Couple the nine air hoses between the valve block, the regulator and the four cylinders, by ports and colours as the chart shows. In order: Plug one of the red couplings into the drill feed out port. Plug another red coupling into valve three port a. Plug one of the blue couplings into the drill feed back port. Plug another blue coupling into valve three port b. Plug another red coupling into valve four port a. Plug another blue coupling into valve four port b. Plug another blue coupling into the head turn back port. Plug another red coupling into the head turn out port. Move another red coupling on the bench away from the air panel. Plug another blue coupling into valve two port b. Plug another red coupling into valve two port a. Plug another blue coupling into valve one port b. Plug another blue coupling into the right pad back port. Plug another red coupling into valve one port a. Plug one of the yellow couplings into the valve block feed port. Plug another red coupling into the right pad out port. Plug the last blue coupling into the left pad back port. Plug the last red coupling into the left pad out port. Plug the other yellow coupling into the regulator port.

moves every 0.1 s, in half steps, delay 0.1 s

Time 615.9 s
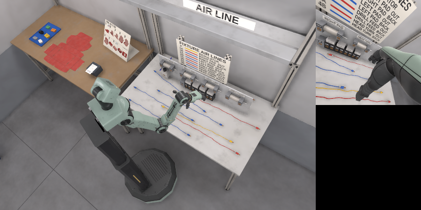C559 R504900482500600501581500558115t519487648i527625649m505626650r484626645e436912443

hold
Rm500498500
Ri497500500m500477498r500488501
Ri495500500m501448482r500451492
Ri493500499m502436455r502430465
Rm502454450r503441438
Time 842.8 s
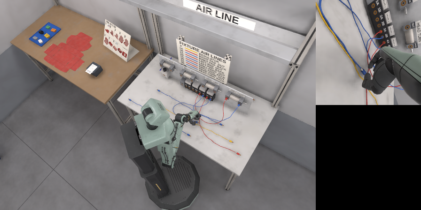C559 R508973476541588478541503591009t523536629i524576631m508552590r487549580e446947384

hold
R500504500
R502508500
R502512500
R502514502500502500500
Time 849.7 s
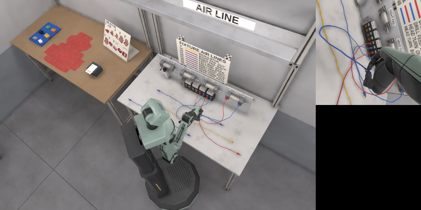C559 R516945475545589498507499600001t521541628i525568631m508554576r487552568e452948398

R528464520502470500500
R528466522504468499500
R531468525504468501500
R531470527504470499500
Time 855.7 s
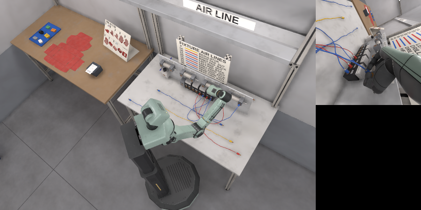C559 R547933518521589541423489563001t521541629i525568631m509554575r487552568e502927435

R503500506
R503502506
R503502506
R505500507
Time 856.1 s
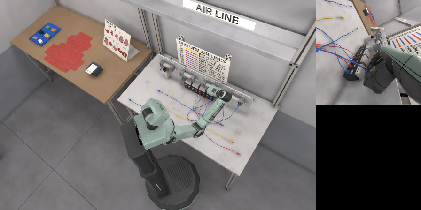C559 R547932519521589541423489563001t521541629i525567631m509554575r487552568e502926435

R506502509
R508502511
hold
R510502512
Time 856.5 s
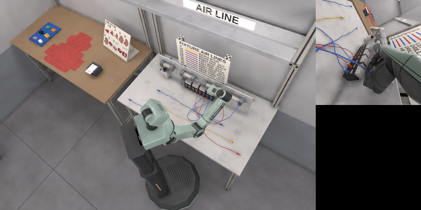C559 R547932519521589541423489563001t521541629i525567631m509554575r487552568e502926436

R511502514
R511502514
R511502514
R511502514
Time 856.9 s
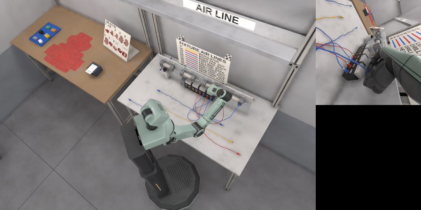C559 R548932520521589541423489563001t521541629i525567631m509554575r487552568e503925436

R510504512
R511504514
R513504516
R513504518t504525485m500500501
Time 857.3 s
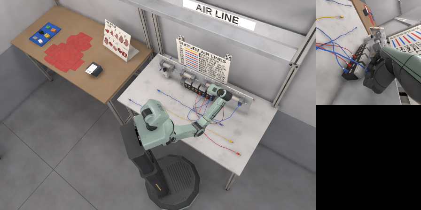C559 R548932520520589541423489563001t522541629i525568631m508554575r487552568e503925437

R516504520
R516504522
R518504523
hold
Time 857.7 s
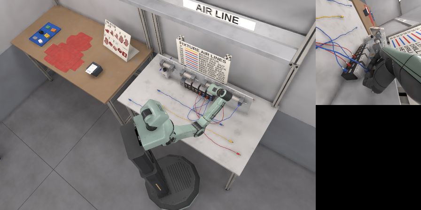C559 R548932521521588542423489562001t524540629i525567631m508554575r487552568e503925437

R520508523
R520508523
R520510523
R520510523
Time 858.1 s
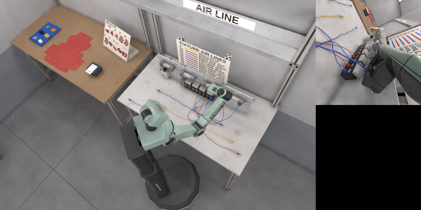C559 R548931521521588543422489562001t526540630i525566631m508554575r487552568e504924437

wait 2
R513512514
R507512505
R502512498
R499512492
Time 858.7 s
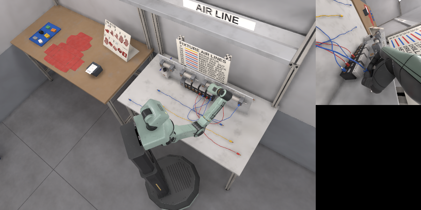C559 R548931521521588542423488563001t526540630i525566631m508554575r487552568e503925436

R497512492
hold
hold
hold
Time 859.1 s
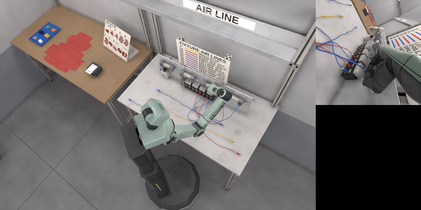C559 R548932520521588542423488563000t523541630i525567631m508554576r487552568e503925436

hold
R502508498t503520489i504483489
R502508500t501507497i501494497
Rt500499500i500500501
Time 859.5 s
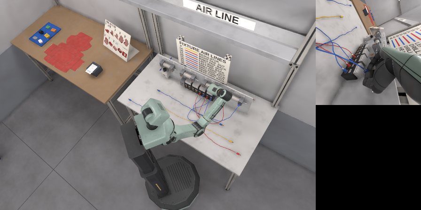C559 R548932520521589541423489563001t523541630i525566631m508554576r487552568e503925436

Ri500501500
Rt500499500
Rt500498500i500501499
Rt500496500i499503500
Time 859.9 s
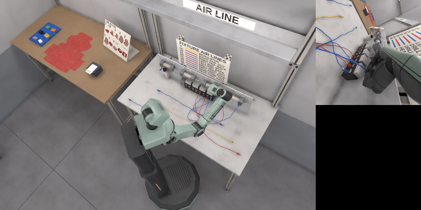C559 R548932520521589541423489563003t523539629i525568631m508554576r487552568e503925436

Rt500493500i499509500m500499504r500499503
Rt500493500i499511500m500497506r500499506
Rt500497499i499507499m499499512r500499506
Rt500501500m499500511r500499507
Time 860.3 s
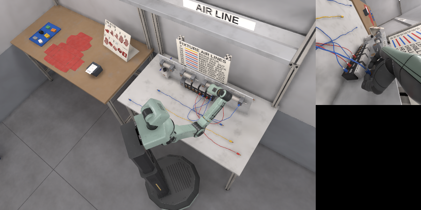C559 R548932520521589541423489563013t523532629i523578631m508551582r487550573e503926436

R502494502t500502500m499501510r500499506e500490500
R502478502m500502508r500498505e500476502
R501462504m500502506e502462502
R501452504i500499500m500501502e503456504
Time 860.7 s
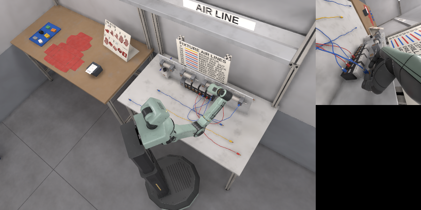C559 R548928520521589541423489563013t522534629i523579630m508553594r487548579e503921436

R500448500m500500498e505456503
R500454498e502460502
R500462498m500499497e500462500
R500464500m500500497e498462498
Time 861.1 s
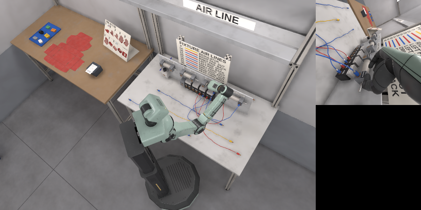C559 R548917520521589541423489563012t522534629i523578630m508553592r487548580e504912437

R500462500m500500498e498460500
R500460500e500460500
R500462500e500462500
R500464500e498464498
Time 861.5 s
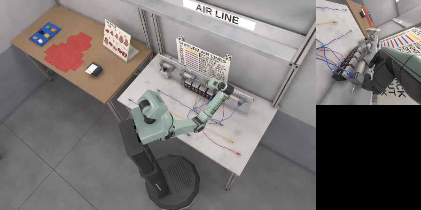C559 R548909520521589541423489563012t522534629i523578630m508553590r487548580e504903437

R500472500e495466497
hold
hold
R500500500
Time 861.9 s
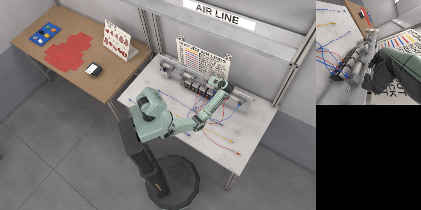C559 R548906520521589541423489563012t522534629i523578630m508553590r487548580e503898436

hold
hold
R496498490500506498500
R494498479498512498500
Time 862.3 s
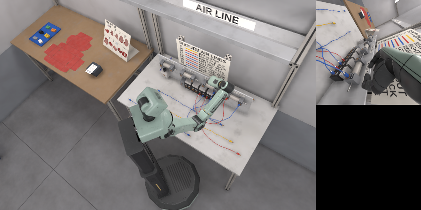C559 R548905520522589540424489565012t522534629i523578630m508553590r487548580e502899436

R492500465495518497500
R491500457495524495500
R491502449495530495500
R491502445493534495500
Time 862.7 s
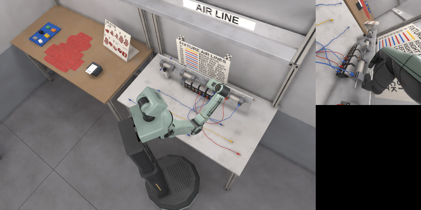C559 R547905510531589533437494577012t522534629i523578630m508553590r487548580e496905430

R492502451491536495500
R495502458494534499500
R499502462497532509500
R504504465499532516500
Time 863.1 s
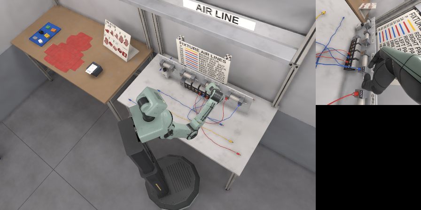C559 R545906499537591520460497591012t522534629i523578630m508553590r487548580e489910425

R506504466499532518500
R507504468499530518500
R503504471501530520500
R503506473501532520500
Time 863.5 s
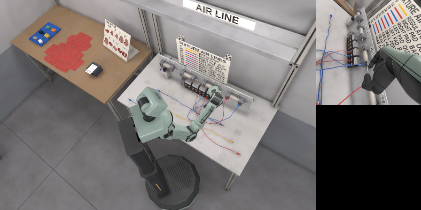C559 R546907491527595513484492598012t522534629i523578630m508553590r487548580e488912421

R505506473501530518500
R508506474501530518500
R508508474501532520500
R506508475501532520500
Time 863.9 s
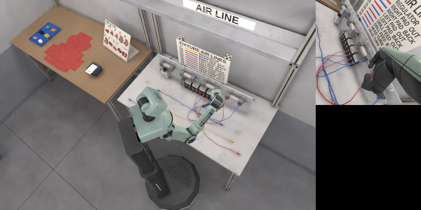C559 R547909485515599509510490599012t522534629i523578630m508553590r487548580e486913418

R506508475499530518500
R508508476499530518500
R508508478501530518500
R510508476501530518500
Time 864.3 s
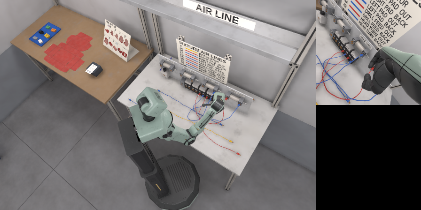C559 R548911480502600508534492594012t522534629i523578630m508553590r487548580e485914416

R510508476501532520500
R508508476501532520500
R510510476501530516500
R510510474502532514500
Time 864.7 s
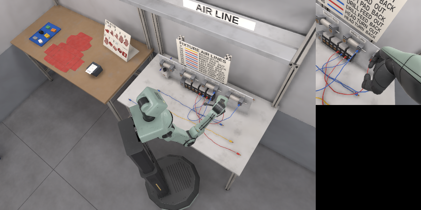C559 R549913474489599510556498583012t522534629i523578630m508553590r487548580e485914414

R508508474504534510500
R508508474503536504500
R506508475504536499500
R506508477504536499500
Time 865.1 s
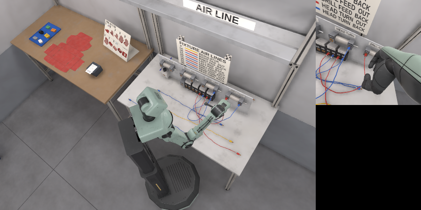C559 R551915469488598517577498564012t522534629i523578630m508553590r487548580e479917410

R506510477504536499500
R508510476504536499500
R508508478504536501500
R508508478504536501500
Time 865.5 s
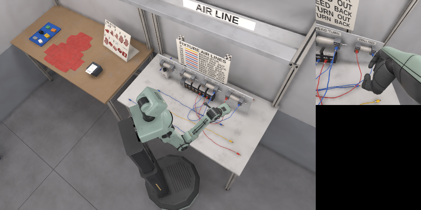C559 R552917464493597523592497540012t522534629i523578630m508553590r487548580e472919407

R508508478504536499500
R508510478502536500500
R508510478502536500500
R508510478504536501500
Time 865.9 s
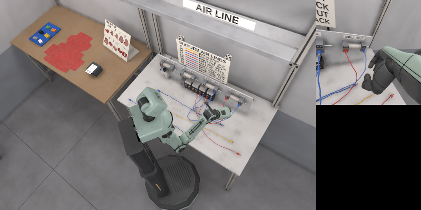C559 R555919459500596527599496512012t522534629i523578630m508553590r487548580e467920406

R508510478504536501500
R510510478504536499500
R510510478504536499500
R508510478502536502500
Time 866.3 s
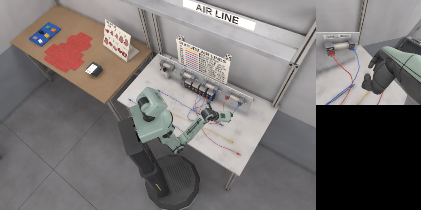C559 R557921454508595530599497484012t522534629i523578630m508553590r487548580e463920404

R508512478502536502500
R510514476504536499500
R510514476504536499500
R510514476504536501500
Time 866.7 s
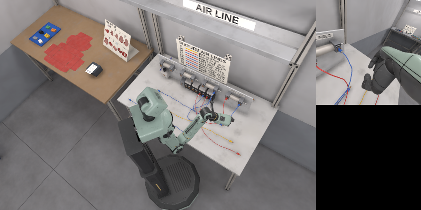C559 R560924449516594530590498457012t522534629i523578630m508553590r487548580e462921404

R512514474504536501500
R512516474502536500500
R510516474500536500500
R510516474500536498500
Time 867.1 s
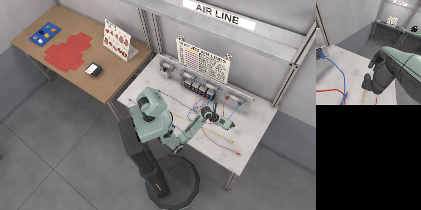C559 R562927443523594526575500434012t522534629i523578630m508553590r487548580e463920405

R512518474501536496500
R513518471501538496500
R515520471500538498500
R515524471500536498500
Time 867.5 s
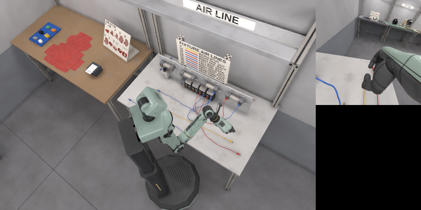C559 R566931437532593519553499415012t522534629i523578630m508553590r487548580e465920407

R515526469500536498500
R515526467500536498500
R515528467500536498500
R515530467499536496500
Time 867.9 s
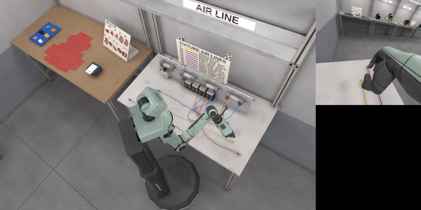C559 R569937429538592510527499404012t522534629i523578630m508553590r487548580e468919409

R515530467499538496500
R517532469502538498500
R517534467502536498500
R517536467500536498500
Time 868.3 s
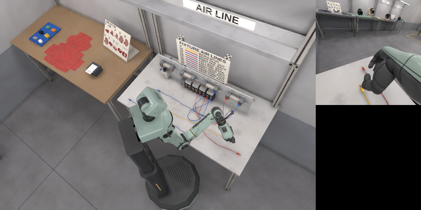C559 R573945421542591499499499400012t522534629i523578630m508553590r487548580e474918411

R517538467500536498500
R517540469502536498500
R517544467502536498500
R516546465500536498500
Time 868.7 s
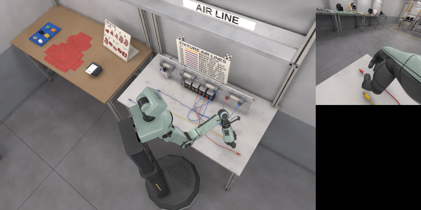C559 R577954413542590488471500404012t522534629i523578630m508553590r487548580e482916413

R518554462500534498500
R520564462500530500500
R516564465500526500500
R513556471500520500500
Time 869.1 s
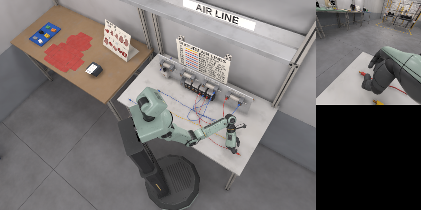C559 R581967404538589477449500414012t522534629i523578630m508553590r487548580e491912414

R509542480502514500500
R506528487502510500500
R501516494
hold
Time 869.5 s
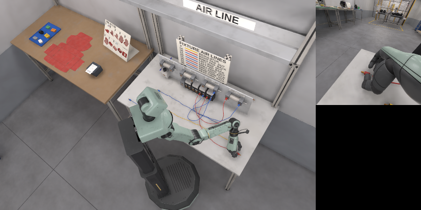C559 R582975401537590475442501419012t522534629i523578630m508553590r487548580e496910414

hold
hold
R500502500
R500506500
R500510500
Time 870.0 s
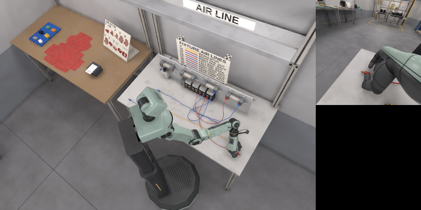C559 R582975401537590475442501418012t522534629i523578630m508553590r487548580e496910414

R500510500
R500510500
R500512500
R500510498
